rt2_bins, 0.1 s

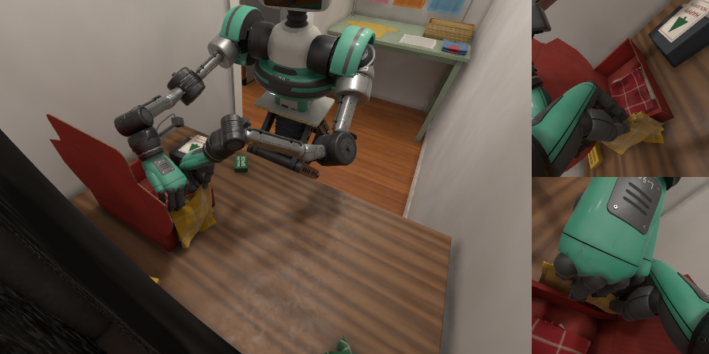R 637 -16 159, 12 -1 -99, 15 99 0, 0, tips 17 35 125, 21 50 125, 4 50 126, -13 47 122, -27 49 109. L 549 -11 159, 12 1 -99, -14 99 0, 1, tips 14 -36 126, 21 -52 126, 4 -51 126, -13 -49 123, -28 -49 109. Base. Camera 911 387 694, -63 -34 -70, -51 86 4

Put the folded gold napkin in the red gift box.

0 129 119 126 128 127 128 254 128 128 128 128 128 128 128 128 128 128 128 128 128 128 128 129 119 126 128 127 129 255 128 128 128 128 128 128 128 128 128 128 128 128 128 128 128 128 128 128
